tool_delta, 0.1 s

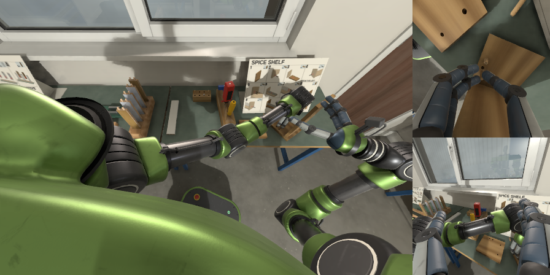R 325 337 272, -47 5 88, 88 -1 47, 126, tips 0 -75 145, 12 74 147, -12 74 147. L 423 647 430, -1 99 -11, 65 9 75, 3, tips 0 10 146, 12 -12 146, -12 -8 147. Base. Camera 709, 0 88 47, 100 0 0

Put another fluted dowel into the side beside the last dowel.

R500500500500500500500t500500500i500501500m500499500 L501499508495500500497t500497499i500500500m500504498 B500500500
